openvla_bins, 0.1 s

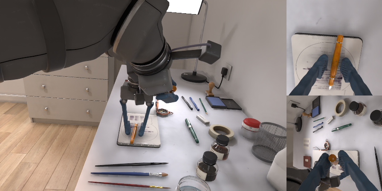R 60 -10 465, 31 32 90, 9 93 -36, 17. L -28 116 678, -8 92 39, -99 -11 5, 27. Camera 400, 8 -92 -39

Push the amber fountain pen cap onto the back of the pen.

128 128 128 128 128 128 13 128 128 128 128 128 128 0
